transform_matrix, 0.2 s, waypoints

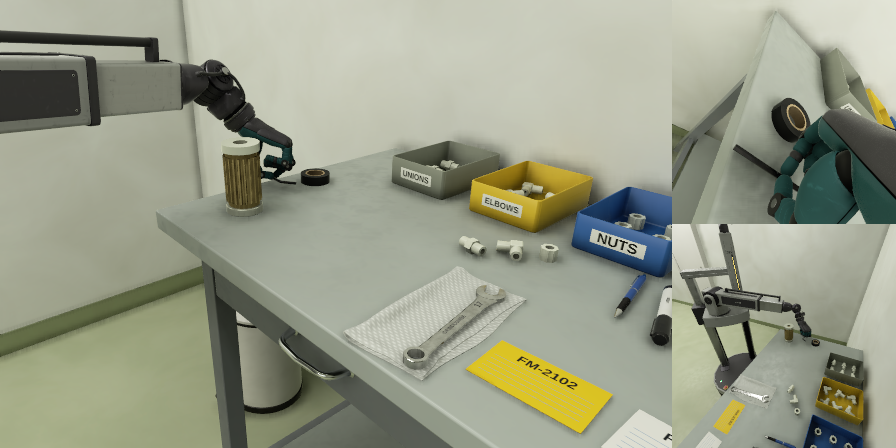R 446 584 17, 7 -15 -99, 90 44 0, 0, tips 17 40 104, 20 54 103, 6 33 78, -8 30 70, -17 31 63. Camera 648 -445 386, -7 91 -41, 100 8 0
matrix: -0.429 0.900 0.072 0.446 0.888 0.435 -0.151 0.584 -0.168 -0.001 -0.986 0.017; gripper: 0.000; thumb: 0.017 0.040 0.104; index: 0.020 0.054 0.103; middle: 0.006 0.033 0.078; ring: -0.008 0.030 0.070; little: -0.017 0.031 0.063

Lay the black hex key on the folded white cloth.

matrix: -0.429 0.900 0.072 0.452 0.888 0.435 -0.151 0.586 -0.168 -0.001 -0.986 0.024; thumb: 0.018 0.042 0.103; index: 0.020 0.052 0.102; middle: 0.007 0.033 0.077; ring: -0.008 0.030 0.069; little: -0.017 0.032 0.063
